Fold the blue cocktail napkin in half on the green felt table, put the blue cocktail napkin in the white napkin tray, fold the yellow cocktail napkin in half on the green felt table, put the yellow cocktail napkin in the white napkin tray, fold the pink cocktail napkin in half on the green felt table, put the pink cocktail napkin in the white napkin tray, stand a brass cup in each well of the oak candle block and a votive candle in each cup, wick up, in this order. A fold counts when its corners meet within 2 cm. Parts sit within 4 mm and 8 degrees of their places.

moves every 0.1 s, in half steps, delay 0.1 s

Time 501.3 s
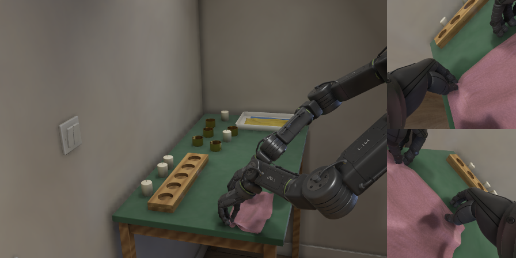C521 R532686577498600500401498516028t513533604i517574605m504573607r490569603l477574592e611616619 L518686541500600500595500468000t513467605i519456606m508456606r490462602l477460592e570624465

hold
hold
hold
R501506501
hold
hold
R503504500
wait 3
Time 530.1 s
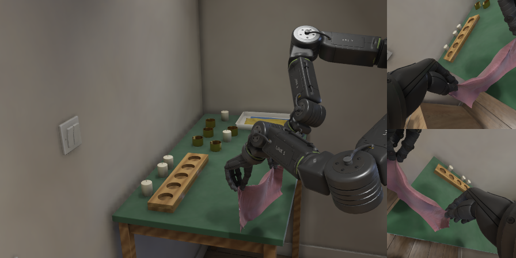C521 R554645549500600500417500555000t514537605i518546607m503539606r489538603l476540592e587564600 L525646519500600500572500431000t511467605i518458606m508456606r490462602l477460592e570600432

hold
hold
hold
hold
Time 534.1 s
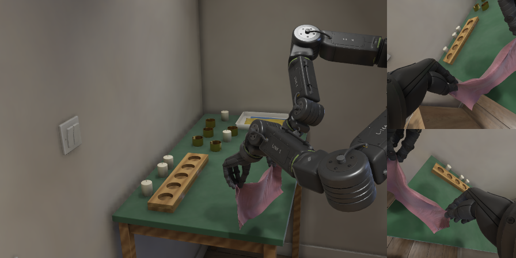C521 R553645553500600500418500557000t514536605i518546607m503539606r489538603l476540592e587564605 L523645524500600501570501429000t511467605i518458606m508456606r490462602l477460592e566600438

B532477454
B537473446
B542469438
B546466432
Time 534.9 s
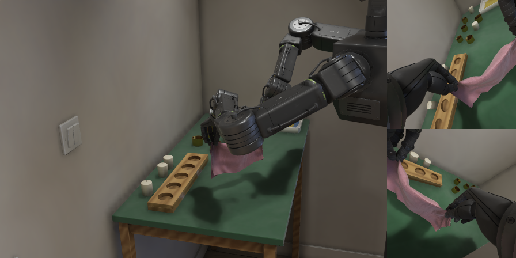C521 R550645626500600500443500582000t515537605i518546607m503539606r489538603l476540592e600563662 L511646608500600500542500409000t511467605i518458606m508456606r490462602l477460592e523600512

B553459421
B552460423
B550462426
B547465430
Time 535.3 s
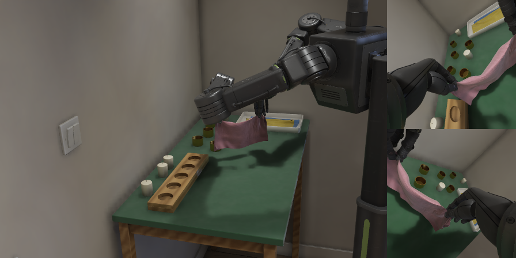C521 R562645674500600500463500593000t515537605i518547607m503538606r489538603l476540592e619563696 L521646665500600500520500402000t510467605i518458606m508456606r490462602l477460592e509600569

R504498496 B544467435
B540470441
B535475449
B530479457
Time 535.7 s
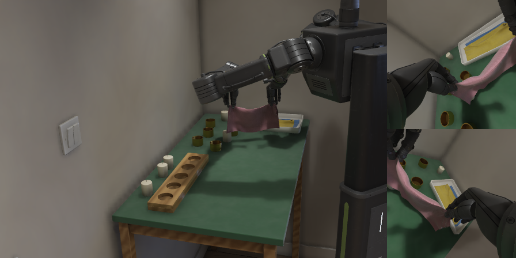C521 R581646710500600500482500598000t515537605i518547607m503538606r489538603l476540592e641563721 L539646710500600500500500400000t510467605i518458605m508456606r490462602l477460592e508600617

B524483466
B517488475
B510494485
hold
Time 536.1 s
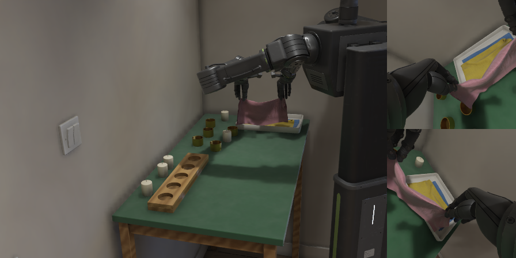C521 R595646728500600500493500600000t515537605i518547607m503538606r489538603l476540592e655563732 L553646733500600500489500401000t510467605i518458605m508456606r490462602l477460592e512600644

hold
B500500500
hold
hold
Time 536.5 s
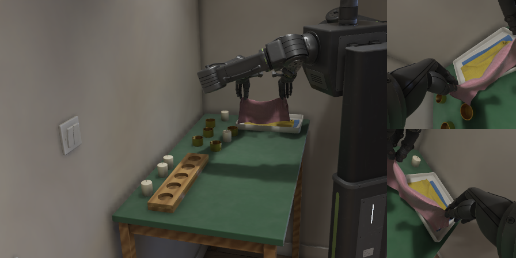C521 R595645729500600500494500600000t515537605i518547607m503538606r489538603l476540592e656563733 L554645734500600500488500401000t510467605i518458605m508456606r490462602l477460592e512600646

hold
hold
hold
hold
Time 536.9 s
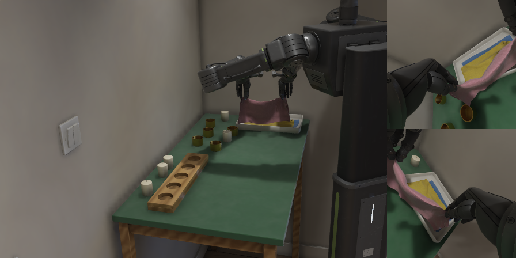C521 R596646730500600500494500600000t515537605i518547607m503538606r489538603l476540592e657564733 L554646735500600500488500401000t510467605i518458605m508456606r490462602l477460592e512600647

hold
hold
hold
hold
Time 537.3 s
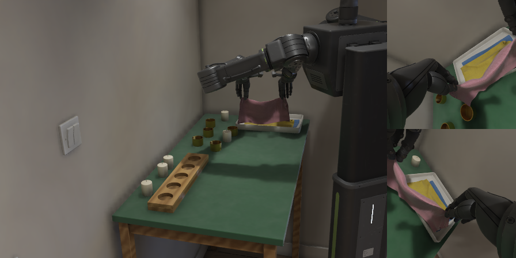C521 R595645729500600500494500600000t515537605i518547607m503538606r489538603l476540592e657564733 L554646735500600500488500401000t510467605i518458605m508456606r490462602l477460592e512600646

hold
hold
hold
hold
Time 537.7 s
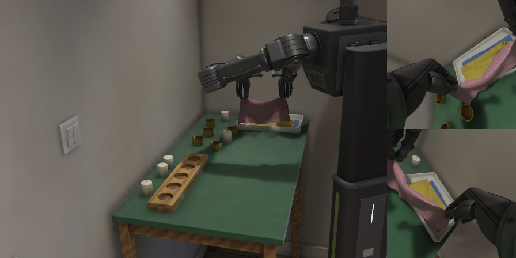C521 R596645729500600500494500600000t515537605i518547607m503538606r489538603l476540592e657564733 L554646735500600500488500401000t510467605i518458605m508456606r490462602l477460592e512600646

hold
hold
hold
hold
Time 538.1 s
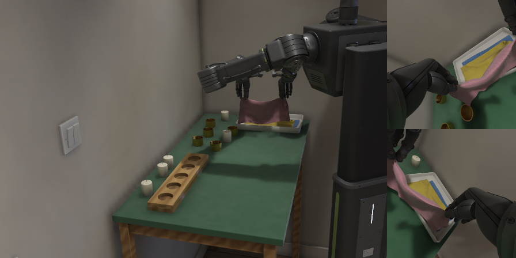C521 R596645730500600500494500600000t515537605i518547607m503538606r489538603l476540592e657564733 L554646735500600500488500401000t510467605i518458605m508456606r490462602l477460592e512600646

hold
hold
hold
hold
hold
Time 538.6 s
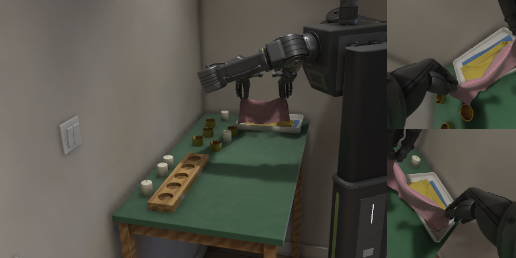C521 R596645729500600500494500600000t515537605i518547607m503538606r489538603l476540592e657564733 L554646735500600500488500401000t510467605i518458605m508456606r490462602l477460592e512600646

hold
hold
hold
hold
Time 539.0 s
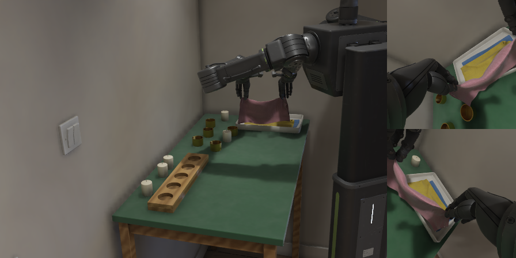C521 R596645729500600500494500600000t515537605i518547607m503538605r489538603l476540592e657564733 L554646735500600500488500401000t510467605i518458605m508456606r490462602l477460592e512600646

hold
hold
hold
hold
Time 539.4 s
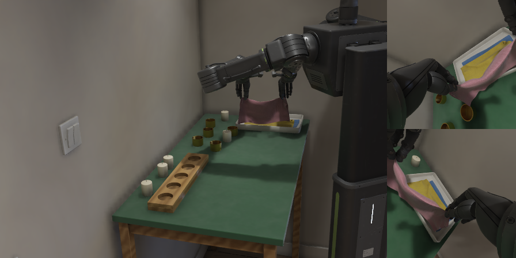C521 R596645729500600500494500600000t515537605i518547607m503538605r489538603l476540592e657564733 L554646735500600500488500401000t510467605i518458605m508456606r490462602l477460592e512600646

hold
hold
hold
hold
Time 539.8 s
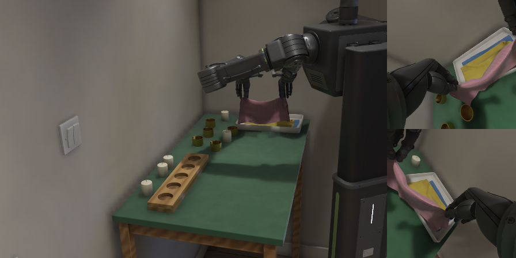C521 R596645729500600500494500600000t515537605i518547607m503538605r489538603l476540592e657564733 L554646735500600500488500401000t510467605i518458605m508456606r490462602l477460592e512600646

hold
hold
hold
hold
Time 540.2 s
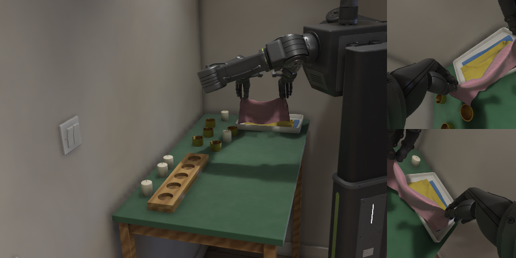C521 R596645729500600500494500600000t515537605i518547607m503538605r489538603l476540592e657564733 L554646735500600500488500401000t510467605i518458605m508456606r490462602l477460592e512600646

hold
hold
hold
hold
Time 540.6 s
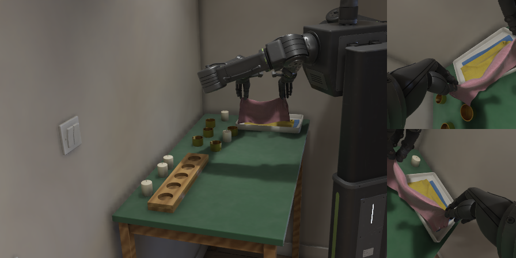C521 R596645729500600500494500600000t515537605i518547607m503538605r489538603l476540592e657564733 L554646735500600500488500401000t510467605i518458605m508456606r490462602l477460592e512600646

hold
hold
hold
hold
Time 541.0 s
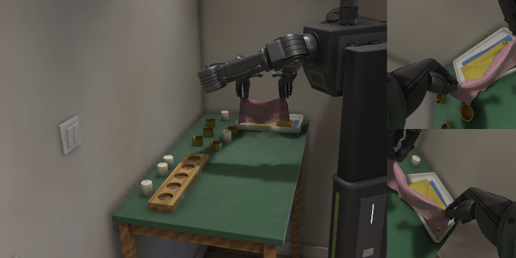C521 R596645729500600500494500600000t515537605i518547607m503538605r489538603l476540592e657564733 L554646735500600500488500401000t510467605i518458605m508456606r490462602l477460592e512600646

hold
R504500502500502500500e500498500 L505500506500502500500
R507502505e493490495 L508500512500506500500
R510506507500506500500e493486495 L513504523500512500500
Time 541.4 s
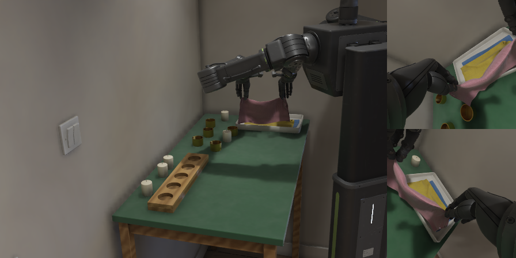C521 R596645730500600500494500600000t515537605i518547607m503538605r489538603l476540592e656563733 L554646735500600500488500401000t510467605i518458605m508456606r490462602l477460592e512600647

R512508510500508500500e493488495 L514508530500514500500
R512512513500508500500e493488495 L517512536500516500500
R512516516500508500500e489492494 L517514536500516500500
R511520515501508499500e492500497 L517520533500514500500
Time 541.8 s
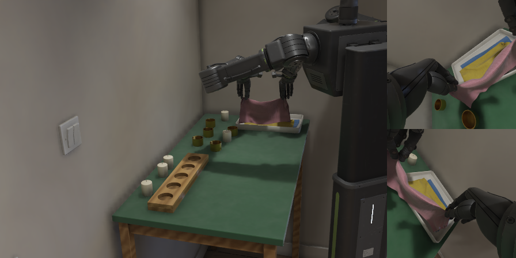C521 R597647731500600500498500600000t515537605i518547607m503538605r489538603l476540592e655561733 L556647739500600500481500402000t510467605i518458605m508456606r490462602l477460592e514601651

R509526513500508500500 L514524530501512501500
R508528512 L512528527503512500500
R508532512501506501500 L510530526503510500500
R508532512501506501500 L512532525500508500500
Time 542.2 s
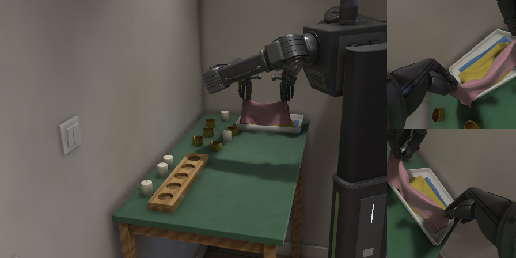C521 R598651734500600500502500600000t515537605i518547607m503538605r489538603l476540592e654562732 L558651745500600500473500404000t510467605i518458605m508456606r490462602l477460592e517603656

R508534514 L512534525500506500500
R509534516500504500500 L512534525500506500500
R509534516 L510534523
R509532516 L510532520
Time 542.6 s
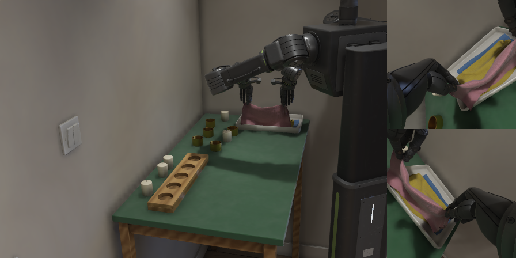C521 R599657736500600500505500600000t515537605i518547607m503538605r489538603l476540592e654567733 L559657749500600500469500405000t510467605i518458605m508456606r490462602l477460592e520606660

R509528516500502500500 L509528519501502501500
R508524514e497516500 L508522514
R507518510 L507516510
L505510506
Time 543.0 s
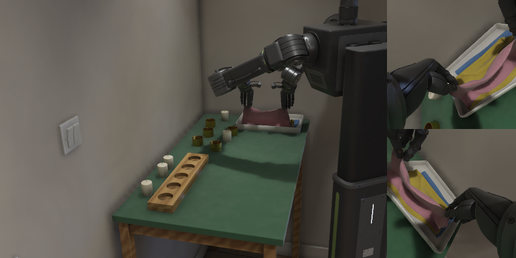C521 R600662739500600500506500600000t515537605i518547607m503538605r489538603l476540592e655571733 L560662753500600500468500405000t510467605i518458605m508456606r490462602l477460592e523608663

R504504502
hold
hold
hold
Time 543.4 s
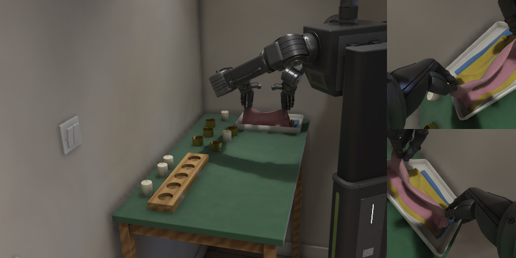C521 R600663740500600500506500600000t515537605i518547607m503538605r489538603l476540592e654571733 L560663754500600500468500405000t510467605i518458605m508456606r490462602l477460592e524609664

hold
hold
hold
hold
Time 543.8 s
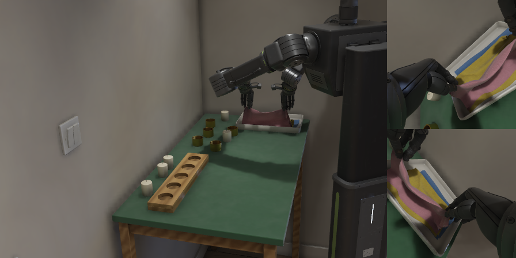C521 R600663740500600500506500600000t515537605i518547607m503538605r489538603l476540592e654571733 L560663754500600500468500405000t510467605i518458605m508456606r490462602l477460592e524609664

hold
hold
hold
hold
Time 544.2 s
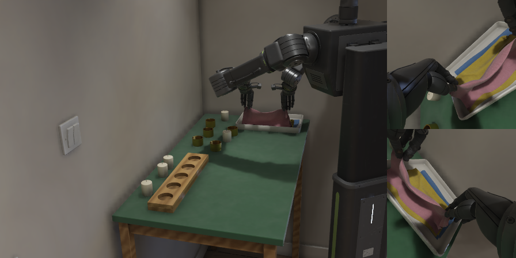C521 R600663740500600500506500600000t515537605i518547607m503538605r489538603l476540592e654571733 L560663754500600500468500405000t510467605i518458605m508456606r490462602l477460592e524609664

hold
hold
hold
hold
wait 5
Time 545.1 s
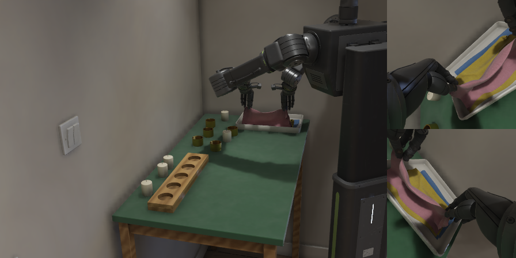C521 R600663740500600500506500600000t515537605i518547607m503537605r489538603l476540592e654571733 L560663754500600500468500405000t510467605i518458605m508456606r490462602l477460592e524609664

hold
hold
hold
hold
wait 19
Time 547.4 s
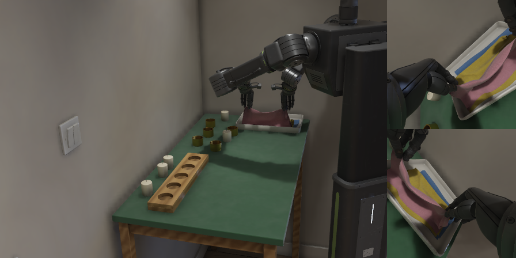C521 R600663740500600500506500600000t515537605i518547607m503537605r489538603l476540592e654571733 L560663754500600500468500405000t510467605i518458605m508456606r490462602l477460592e524609664

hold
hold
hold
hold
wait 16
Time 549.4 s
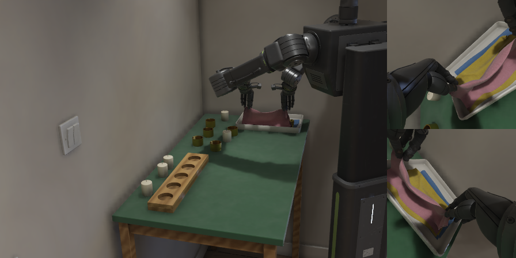C521 R600663740500600500506500600000t515538605i518547607m503537605r489538603l476540592e654571733 L560663754500600500468500405000t510467605i518458605m508456606r490462602l477460592e524609664

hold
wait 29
R504504502 L504502502
R507510507500502500500 L507508507
R509518516 L509516513499498501500
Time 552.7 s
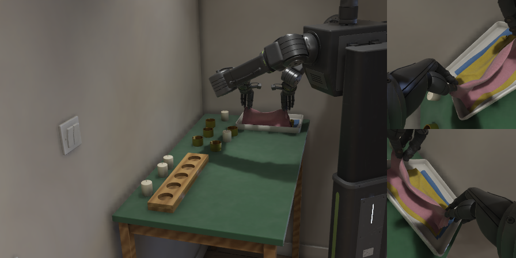C521 R600663740500600500506500600000t515538605i518547607m503537605r489538603l476540592e654571733 L560664754500600500468500405000t510467605i518458605m508456606r490462602l477460592e524609664

R512522522499502501500 L512522519496498501500
R513526526497502503500e520530506 L513524520
R514528527496504501500e531538510 L513526523496498501500
R514528527496504501500e529540508 L513526523497498503500
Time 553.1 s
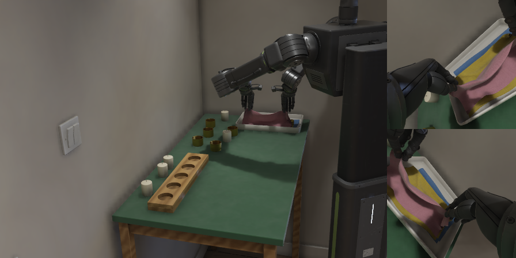C521 R601667743500600499507501600000t515538605i518547607m503537605r489538603l476540592e656574734 L562667757500600498468498405000t510467605i518458605m508456606r490462602l477460592e527610667

R512526527496502501500e531542507 L513526523497498503500
R512528527496502501500e525542504 L510528523496498501500
R512530527496502501500e524542502 L510528523494498503500
R513528529493502501500e527540503 L512528525494498503500
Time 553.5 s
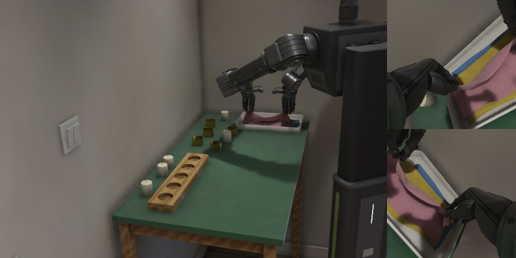C521 R603672748500600496509504600000t515538605i518547607m503537605r489538603l476540592e661581735 L563672761499600496469496405000t510467605i518458605m508456606r490462602l477460592e531612672

R513528529493502501500e528542501 L512526525493498504500
R513526529491504502500e527540500 L512526525493496504500
R513526529490504501500e526536498 L512524525490496504500
R513524529489504502500e524536497 L510522523488496505500
